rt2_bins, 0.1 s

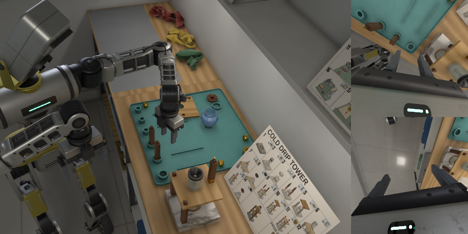R 404 4 361, 0 0 -100, 0 100 0, 110. L 346 363 210, 0 0 -100, 100 1 0, 46. Base. Camera 1059 -234 1205, -54 48 -69, 63 77 4

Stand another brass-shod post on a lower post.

0 128 128 128 128 128 128 0 118 127 124 128 128 115 148 128 128 128
